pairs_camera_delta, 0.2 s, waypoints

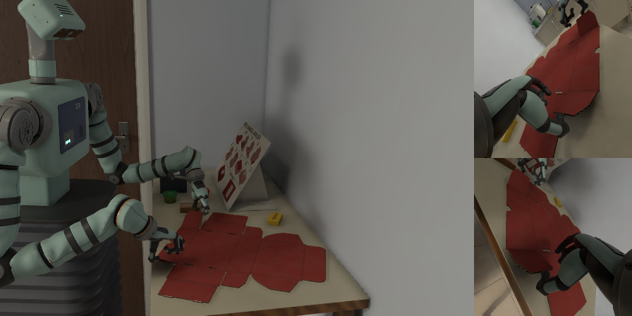R -188 272 1074, 5 94 33, 83 -22 50, 28, tips 15 13 90, 13 69 91, 5 37 62. L -124 191 1361, 2 98 20, -54 -16 83, 27, tips 15 -13 90, 13 -68 92, 5 -37 62. Base. Camera 610, 3 -96 -28

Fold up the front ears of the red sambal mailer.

R: position x=+0 y=+19 z=-10 rotation rx=+0.3 ry=+0.3 rz=-0.7 grip=-1 thumb thumb_x=+5 thumb_y=+1 thumb_z=-2 index index_x=+0 index_y=-1 index_z=+0 middle middle_x=+0 middle_y=+0 middle_z=+0 | L: position x=+0 y=+7 z=+12 rotation rx=-0.3 ry=-0.5 rz=-0.1 grip=-2 thumb thumb_x=+6 thumb_y=-2 thumb_z=-1 index index_x=+0 index_y=+0 index_z=+0 middle middle_x=+0 middle_y=+0 middle_z=+1 | base forward=+0 left=-1 turn_left=+0.0
